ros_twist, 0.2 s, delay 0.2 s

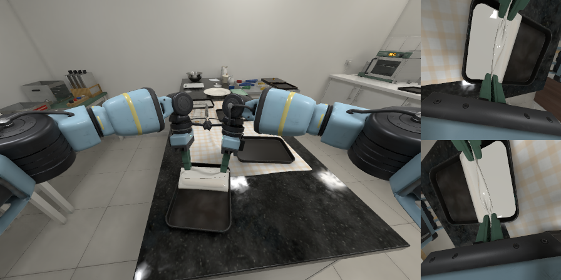R 545 -45 57, -29 17 -94, 95 -9 -30, 4. L 555 79 57, -32 -9 -94, -95 9 31, 3. Base. Head 0 35. Camera 209 0 410, 82 0 -57, 0 -100 0

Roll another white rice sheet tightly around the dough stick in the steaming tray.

right_twist: {linear: {x: 0.042, y: -0.004, z: -0.026}, angular: {x: -0.04, y: -0.41, z: 0.00}}
right_gripper: {position: 0.006}
left_twist: {linear: {x: 0.039, y: -0.006, z: -0.023}, angular: {x: -0.03, y: -0.41, z: -0.01}}
left_gripper: {position: 0.005}
cmd_vel: {linear: {x: 0.000, y: 0.000}, angular: {z: 0.00}}
head: {pan: 0.00, tilt: 0.00}
